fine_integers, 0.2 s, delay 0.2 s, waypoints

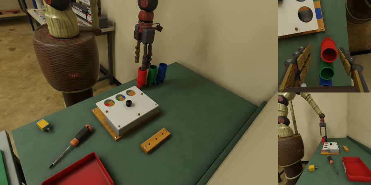R 405 333 188, 0 0 -100, -99 -17 0, 63. Base. Camera 1033 9 581, -68 36 -64, 40 91 9
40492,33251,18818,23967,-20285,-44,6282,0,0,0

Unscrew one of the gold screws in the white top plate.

43185,29621,17728,21765,-22534,53,2288,55,-30,0
